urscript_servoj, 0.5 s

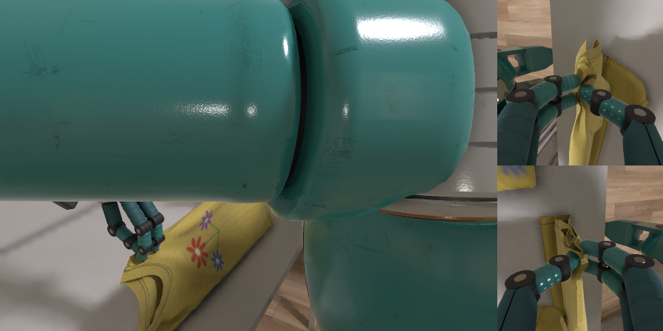R joints 86 64 -80 107 -69 90 59, 351 -206 944, -38 0 -93, -93 0 38, 0, tips 0 -7 143, 12 8 145, -12 7 145. L joints 88 58 -81 104 -69 89 62, 357 168 944, -38 0 -93, 93 0 -38, 0, tips 0 7 143, 12 -8 145, -12 -8 145. Torso joints 486. Base. Camera 35 423 1229, 44 -82 -37, -88 -47 -1
servoj([1.4925, 1.1204, -1.3914, 1.8682, -1.2095, 1.5752, 1.0253]) # right
rq_move(255) # right
set_thumb([0.000, -0.007, 0.143]) # right
set_index([0.012, 0.008, 0.145]) # right
set_middle([-0.012, 0.007, 0.145]) # right
servoj([1.5292, 1.0141, -1.4053, 1.8199, -1.1974, 1.5618, 1.0889]) # left
rq_move(255) # left
set_thumb([0.000, 0.007, 0.143]) # left
set_index([0.012, -0.008, 0.145]) # left
set_middle([-0.012, -0.008, 0.145]) # left
set_torso([0.486])
set_base([0.000, 0.000, 0.0000])

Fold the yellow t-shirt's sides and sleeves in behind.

servoj([1.4698, 1.0633, -1.4063, 1.7617, -1.2440, 1.5699, 0.9678]) # right
set_thumb([0.000, 0.009, 0.134]) # right
set_index([0.012, -0.005, 0.139]) # right
set_middle([-0.012, -0.006, 0.139]) # right
servoj([1.5050, 0.9652, -1.4199, 1.7170, -1.2304, 1.5584, 1.0267]) # left
set_thumb([0.000, -0.011, 0.133]) # left
set_index([0.012, 0.006, 0.139]) # left
set_middle([-0.012, 0.006, 0.138]) # left
set_base([0.000, 0.000, 0.0003])
